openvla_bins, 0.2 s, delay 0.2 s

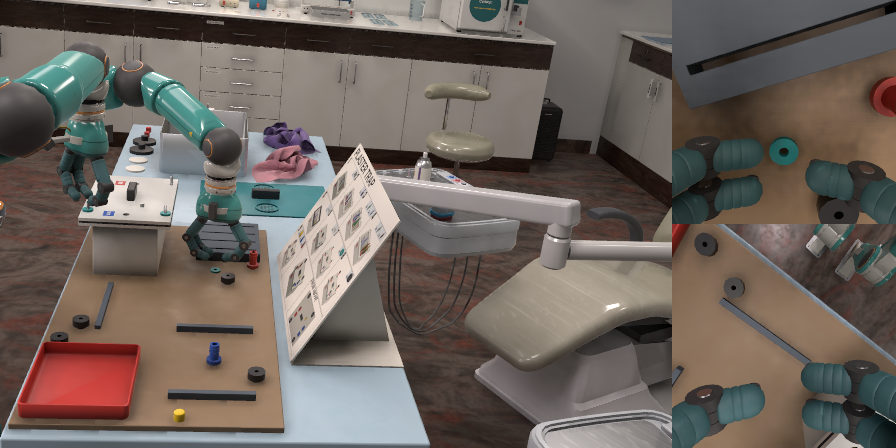R -421 -36 1392, -9 93 36, -72 -31 62, 19, tips 0 -19 130, 12 17 131, -12 17 131. L -237 71 1625, -10 92 37, 97 18 -17, 23, tips 0 20 129, 12 -19 131, -12 -19 130. Base. Camera 720, 10 -92 -37

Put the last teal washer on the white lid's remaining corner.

128 128 128 128 128 128 40 128 128 128 128 128 128 128 128 128 127 138 132 128 128 128 46 128 128 128 128 128 128 128 128 128 128 128 128
